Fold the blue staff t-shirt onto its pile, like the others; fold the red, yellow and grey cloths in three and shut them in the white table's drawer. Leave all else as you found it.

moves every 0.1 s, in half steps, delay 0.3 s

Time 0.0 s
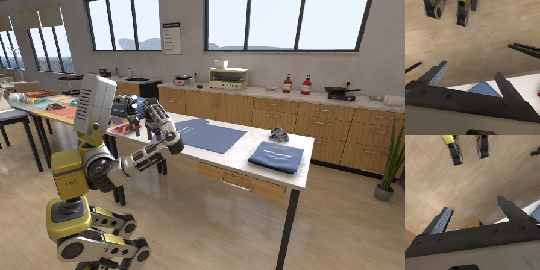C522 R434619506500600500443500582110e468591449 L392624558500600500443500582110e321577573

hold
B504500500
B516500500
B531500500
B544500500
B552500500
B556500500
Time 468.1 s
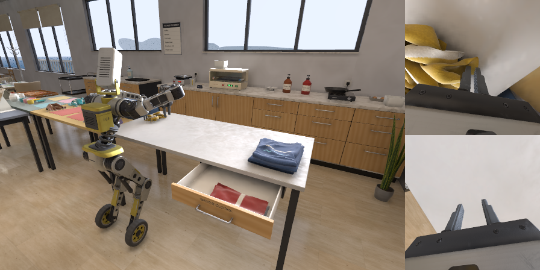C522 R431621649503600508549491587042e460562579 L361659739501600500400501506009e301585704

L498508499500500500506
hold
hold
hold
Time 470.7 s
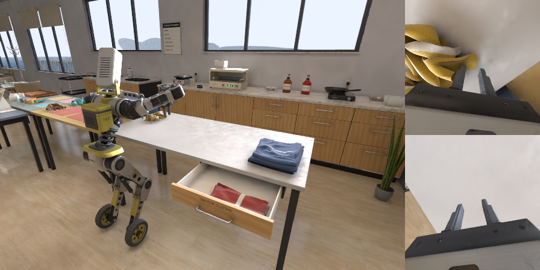C522 R431621649503600508549491587042e460562579 L359655739508600499401508506029e294583704

L500504500501496498500
L500508500501492498503
L501512498500490500500
L501514496500488500495
L501514496501486498500
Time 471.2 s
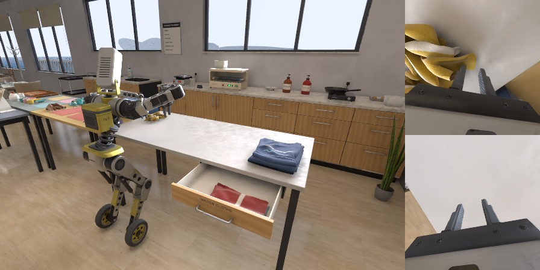C522 R431621649503600508549491587042e460562579 L359655739509600500401509505029e293584704

L499512497499488497500
L499510497499490497500
L500506500500492500500
L500504500
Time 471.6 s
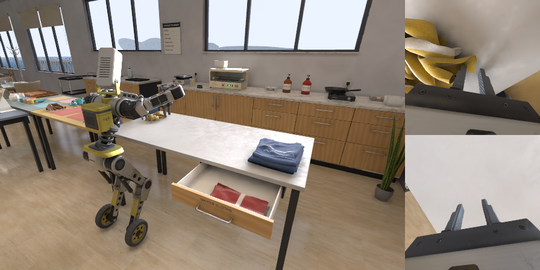C522 R431621649503600508549491587042e460562579 L359658739510600501401510496027e293585704

L501504498500500500500
hold
hold
L501504498500500500495
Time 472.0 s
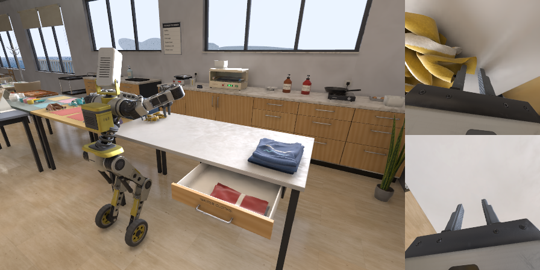C522 R431621649503600508549491587042e460562579 L359659739510599501401510490027e292585704

hold
hold
hold
L501504498500500500496
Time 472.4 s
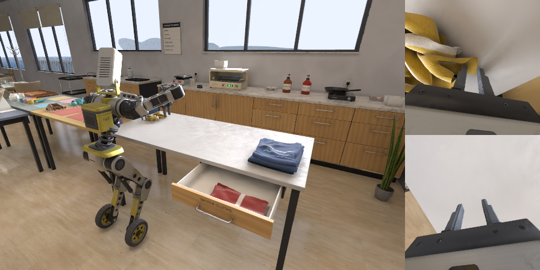C522 R431621649503600508549491587042e460562579 L359659739510599501401510490022e292585704

hold
L500504500498500499497
L500504500498500499494
hold
L502504501500500500496
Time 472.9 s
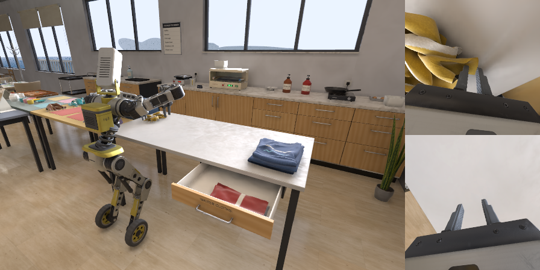C522 R431621649503600508549491587042e460562579 L359659739510599502401510490018e292585704

hold
L500506500
L500506500500502500497
hold
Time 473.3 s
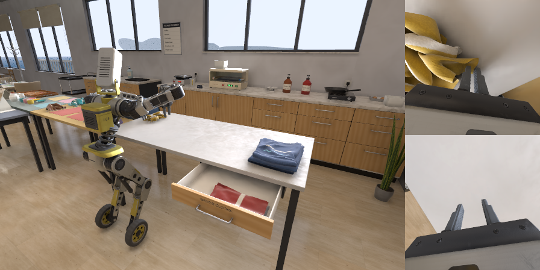C522 R431621649503600508549491587042e460562579 L359659739511599501401511490008e292585704

L498506499499500502505
L498506499499500502495
hold
hold
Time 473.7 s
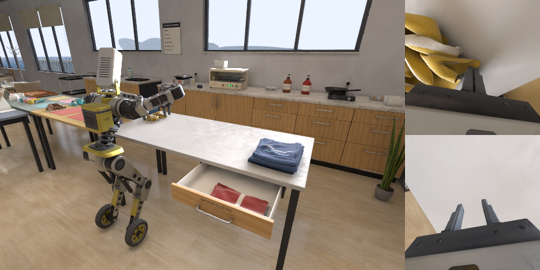C522 R431621649503600508549491587042e460562579 L359659739511599501401511491002e292585704

hold
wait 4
L498498499500496500500
L498488499500494500500
L498474499500492500500
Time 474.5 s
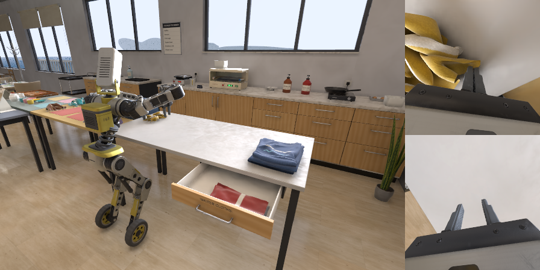C522 R431621649503600508549491587042e460562579 L359659739511599501401511490002e292585704

L499464497498488499500
L499462497499488497500
L501464498499488497500
L501462498498486499500
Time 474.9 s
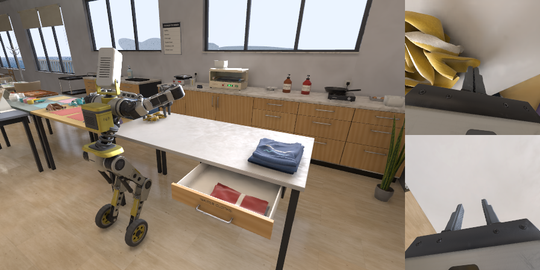C522 R431621649503600508549491587042e460562579 L358655738511599501402511485002e291584704

L499462497498486499500e495474496
L499464497498488499500
L499464497498488499500
L501464498498488499500
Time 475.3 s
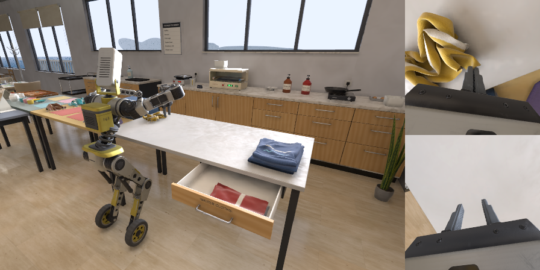C522 R431621649503600508549491587042e460562579 L358647738512599501404512475002e289580704

L501464498499488497500
L499466497499488497500
L499470497498490499500
L501476498498492499500
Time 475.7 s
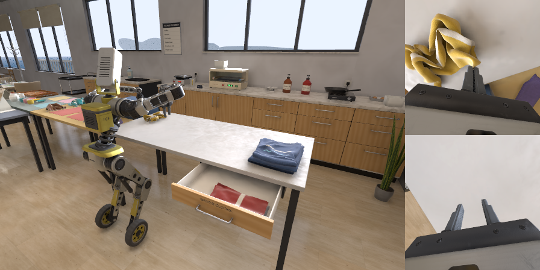C522 R431621649503600508549491587042e460561580 L358639737513599501407512466002e288575703

L500484500500494500500
L500492500500496500500
hold
hold
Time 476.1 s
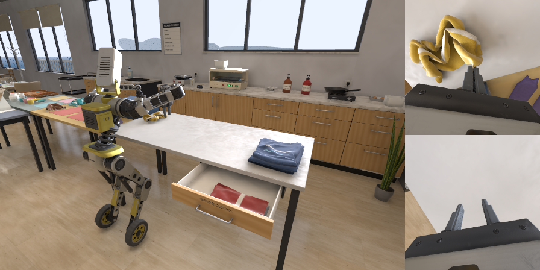C522 R431621649503600508549491587042e460561580 L358633737514599501410513459002e287573702

R493500508504502506500 L499490497502500501500
R483500517511506510503 L499476496504500499500
R475500523516508516500 L500462494504500499500
R469500529519508519495 L498454493504500499500
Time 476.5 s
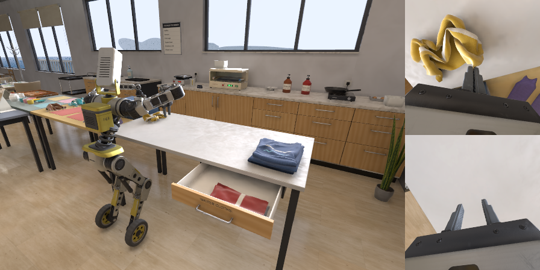C522 R430621649502600509550491586042e460561580 L358632737514599501410513458002e287572702

R467500533520510522500 L501450492506498500500
R467498533522510523500 L501450490506498500500
R468498531522510523500 L502452488506500500500
R469498529522510523500 L500452487506500502500
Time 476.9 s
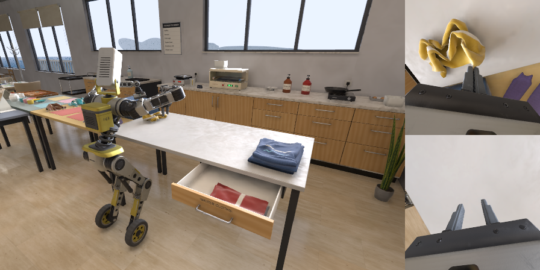C522 R425621655491597521556487582040e461564579 L358623735514599505410515459002e285569701

R467498529520510522500 L500450489506500502500e498470489
R467498529521510520497 L500450487506500500500
R467498529522510521500 L500452487506500500500
R467498527522510523500e503510492 L500452487506498500500
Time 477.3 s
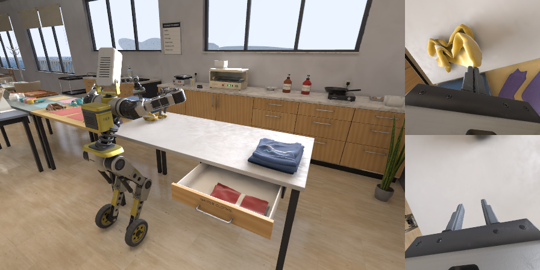C522 R417621662477590538565485575040e462568577 L358612733513599510410517459002e284564699

R468498525522510523500e501508496 L501450485506498500500
R466496524522510521500e503512499 L501450485506500500500
R465498522521510520500 L501450485506500500500
R467502522520510522496 L499452485506498500500
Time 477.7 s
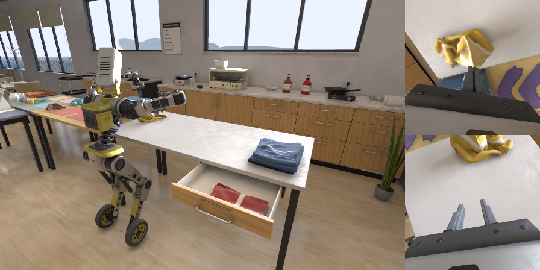C522 R410621669467578554573485567037e463570576 L358601730513598516410519460002e284558697

R467502522522510523500 L502452484508498501500
R467502522522510523500 L502450484508500501500
R466502520520510522500 L502450482506500500500
R466504520520510522500 L500452481506500500500
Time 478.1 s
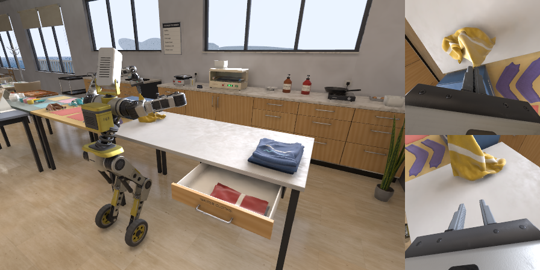C522 R403620674461562568580487558033e464573577 L358590726513597521411521460001e284553694

R467504520522510523500 L500452481508500501500e504472482
R471504522522510521503 L500452481508498501500e505470480
R473502518521510520500 L500454483506498502500
R473502516517510519500e482600509 L501460485504500501500
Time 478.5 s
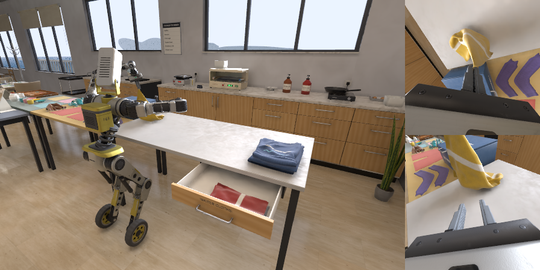C522 R395621678457543579586493550033e465584580 L358579722513596526410523462001e284549692

R479504512514508514495e477598500 L503470486504500499500
R488504509509506510500e477584492 L501478490
Re486550491 L499488496
R499502502502500501500
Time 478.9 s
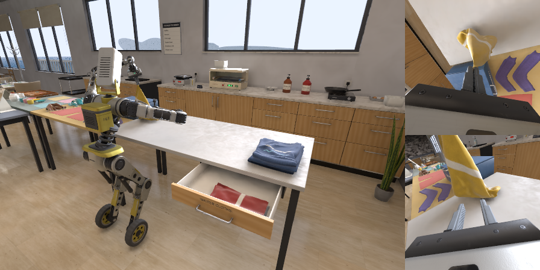C522 R388622682458525587590499543036e463605583 L359569719512594531410524462001e286543688

L500500500502500501500
hold
L500500500
hold
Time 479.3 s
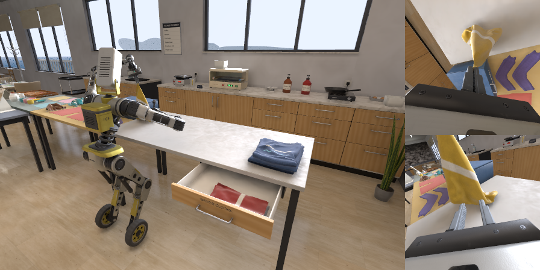C522 R388622683459521589591500542031e459617582 L359567718512594532411524462001e286542687

hold
hold
hold
hold
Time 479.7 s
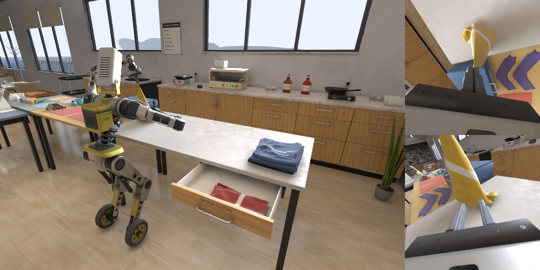C522 R388622683459521589591500542031e459617582 L359567718512594532410524463001e286542687

hold
hold
hold
hold
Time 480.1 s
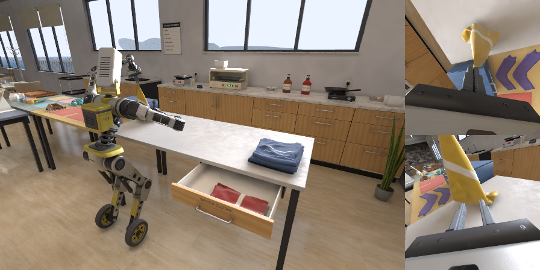C522 R388622683459521589591500542031e459617582 L359567718512594532410524463001e286542687

hold
hold
hold
hold
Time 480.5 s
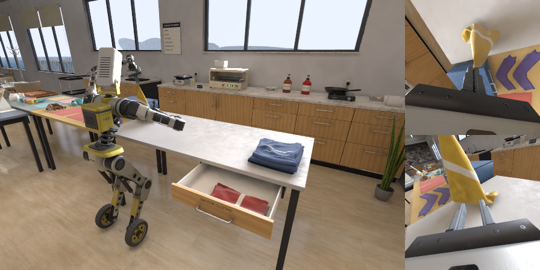C522 R388622683459521589591500542031e459617582 L359567718512594532410524463001e286542687

hold
hold
hold
hold
hold
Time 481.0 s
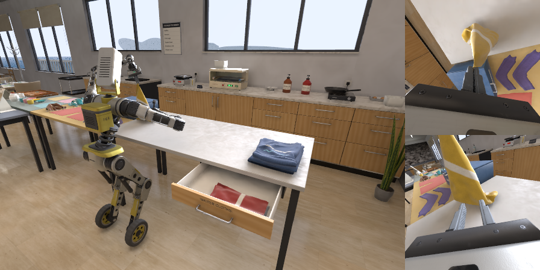C522 R388622683459521589591500542031e459617582 L359567718512594532410524463001e286542687

hold
hold
hold
hold
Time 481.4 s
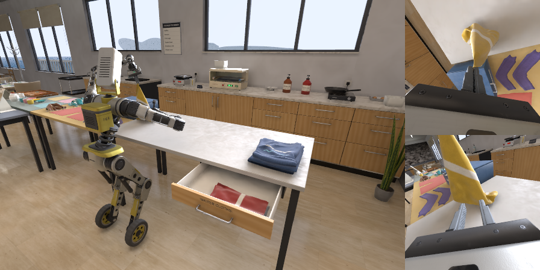C522 R388622683459521589591500542031e459617582 L359567718512594532410524463001e286542687

L500500500499494497500
L500498500498486493500
L500498500497480490500
L500498500497474490500
L500498500495472490500
L500498500496474488500
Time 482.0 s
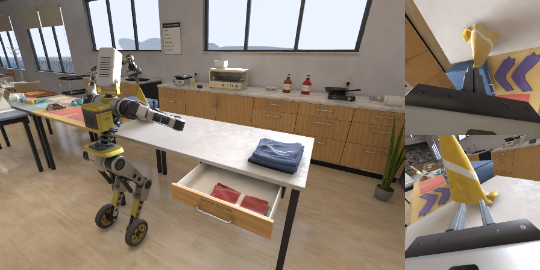C522 R388622683459521589591500542031e459617582 L359567718512594532413526458001e286542687

L500498500498474489500
L500498500498472489500
L500498500495472490500
L500498500495472490500
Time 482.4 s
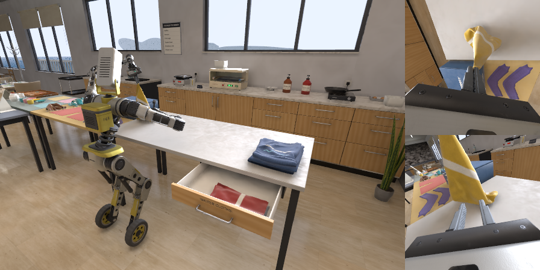C522 R388622683459521589591500542031e459617582 L359567718514594532426531441001e285541687

L500498500498474489500
L500498500498474489500
L500498500495472490500e496492492
L500498500495472490500
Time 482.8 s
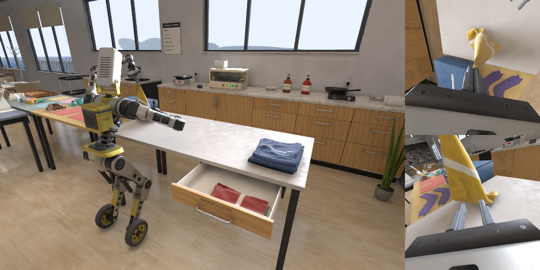C522 R388622683459521589591500542031e459617582 L359566718514594532443534425001e285541686

L500496500496474488500
L500498500496474488500
L500498500495474490500
L500498500495474490500
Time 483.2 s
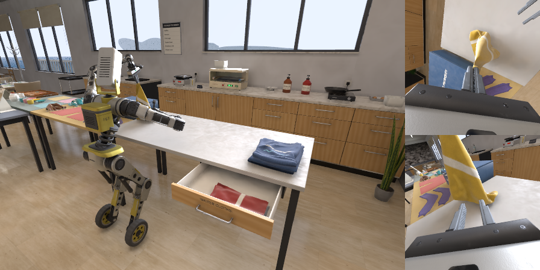C522 R388622683459521589591500542031e459617582 L359566718515593532463536414001e284540685

L500498500496474488500
L498498499496472488500
L500498500493472489500
L500498500493474489500
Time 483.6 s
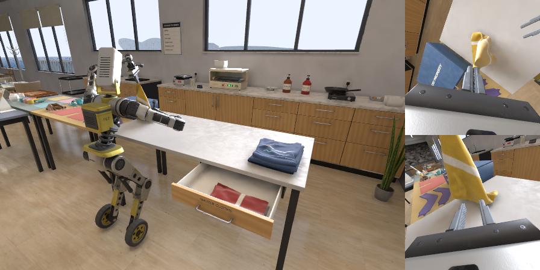C522 R388622683459521589591500542031e459617582 L359565718517593532484535408001e284539685

L500498500495474490500
L500498500496474488500
L500498500496474488500
L500498500495472490500e499492491
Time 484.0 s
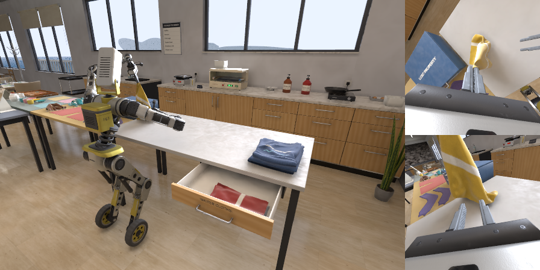C522 R388622683459521589591500542031e459617582 L359565718518593532507531405001e283539684

L500498500493472489500
L501496498493474489500
L500498500493474489500
L500498500495474490500
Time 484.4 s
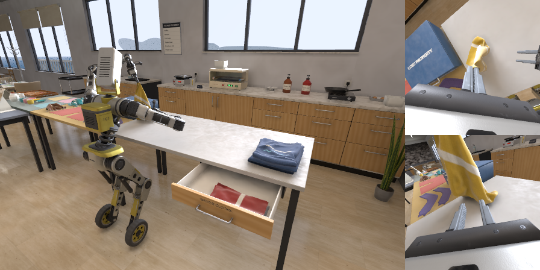C522 R387622683459521589591500542031e459617582 L358565718519593532529526408001e282538683

L500498500495474490500
L500498500493474489500
L500498500493474489500
L500498500493474489500
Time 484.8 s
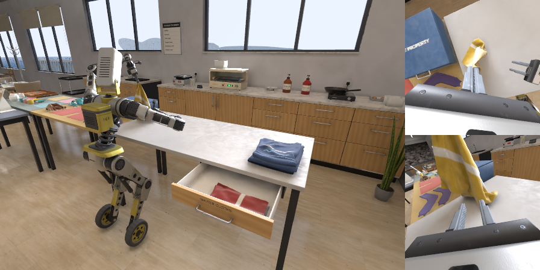C522 R388622683459521589591500542031e459617582 L359564718521593532549519415001e282538682

L500498500495476490500
L500498500497478490500
L500498500496482492500
L500500500498488495500
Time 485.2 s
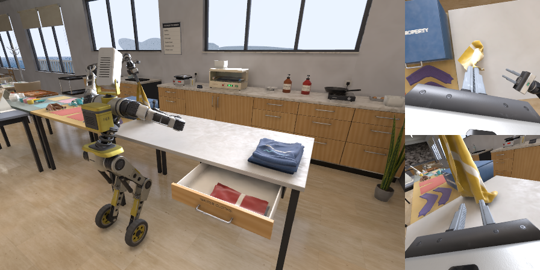C522 R388622683459521589591500542031e459617582 L359564718522592531566510426001e281538682

L500500500499494497500
hold
hold
hold
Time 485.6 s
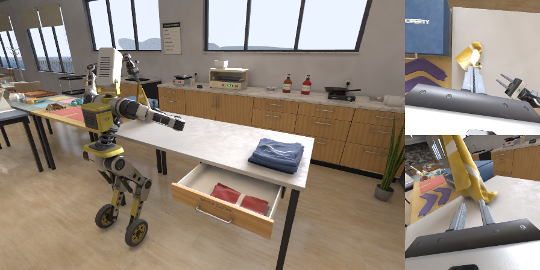C522 R388622683459521589591500542031e459617582 L359563718523592532576504435001e281537682

hold
hold
hold
hold
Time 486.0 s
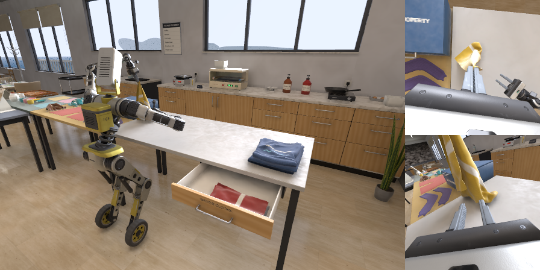C522 R388622683459521589591500542031e459617582 L359563718523592532577503436001e281537682

hold
hold
hold
hold
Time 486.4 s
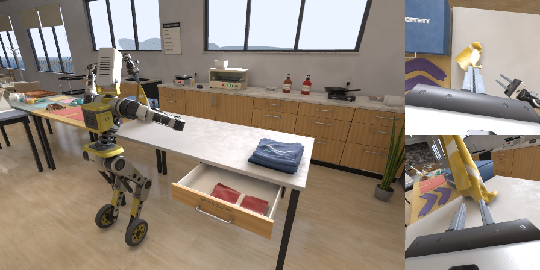C522 R388622683459521589591500542031e459617582 L359563718523592532577503436001e281537682

hold
hold
hold
hold
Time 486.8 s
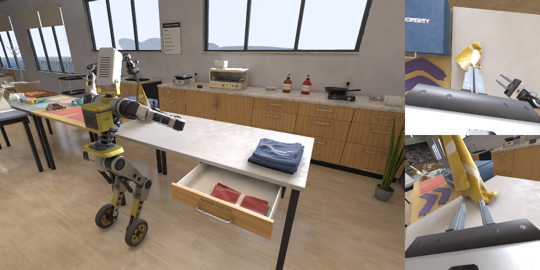C522 R388622683459521589591500542031e459617582 L359563718523592532576503436001e281537682

hold
hold
hold
hold
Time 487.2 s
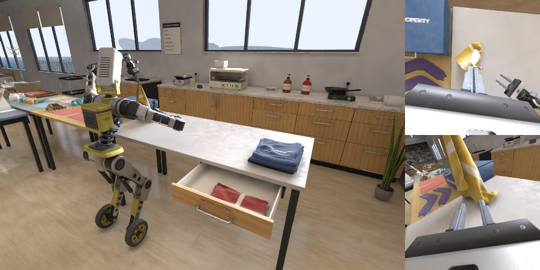C522 R388622683459521589591500542031e459617582 L359563718523592532576503436001e281537682

hold
hold
hold
hold
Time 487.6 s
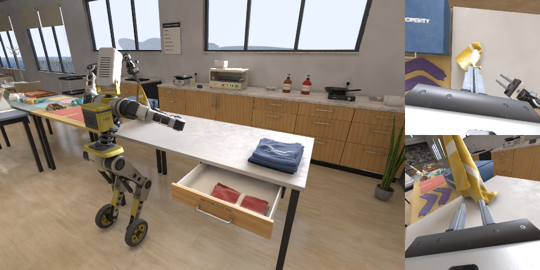C522 R388622683459521589591500542031e459617582 L359563718523592532576503436001e281537682

hold
hold
hold
hold
hold
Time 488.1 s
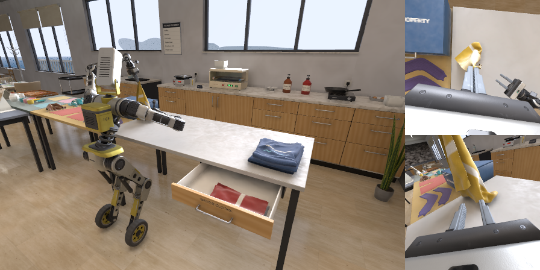C522 R388622683459521589591500542031e459617582 L359563718523592532576503436001e281537682

hold
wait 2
R502500507500492500500
R504498514500484500500
R503496522498476499500e515448518
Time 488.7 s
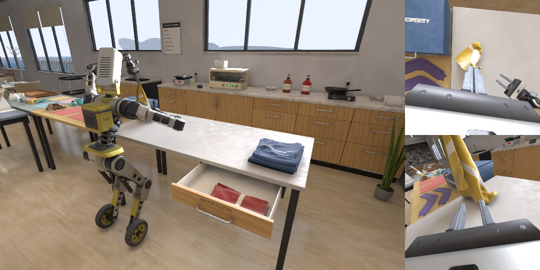C522 R388622683459521589591500542031e459617582 L359563718523592532576503436001e281537682

R500494525498470499500
R500492523500472500500
R501494522500478500500
R503494522500478500500
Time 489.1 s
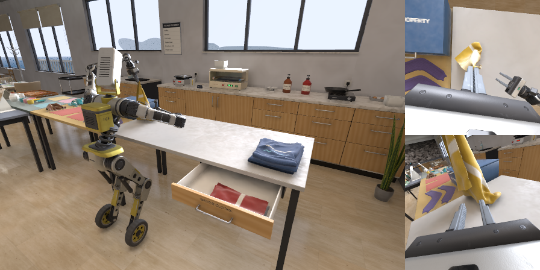C522 R388622686449522583585500552031e461610584 L359563718523592532576503436001e281537682

R502496524500474500500
R502496524499470497504
R496498522497468497500
R495498521499468497497
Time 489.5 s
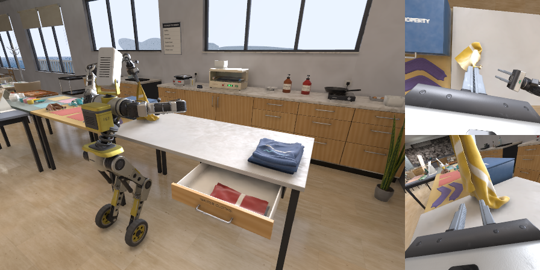C522 R388620691434521572574500568031e462585595 L359563718523592532577504436001e280537682

R492498523498468499500
R488498523498468499500
R485498524499468497500
R484498522500470500500
